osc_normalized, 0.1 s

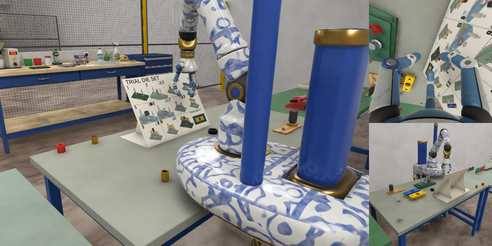R 478 -212 203, -1 1 -100, 99 -15 -1, 46, tips 0 -31 147, 27 16 147, -27 15 146. Base. Camera -336 666 442, 65 -69 -30, -73 -69 1

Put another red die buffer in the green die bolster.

[-0.014, 0.079, -0.014, 0.000, 0.000, 0.000, 0.31, 0.000, -0.018, 0.000, 0.012, 0.006, 0.000, -0.019, 0.013, 0.000, 0.000, 0.000, 0.000]
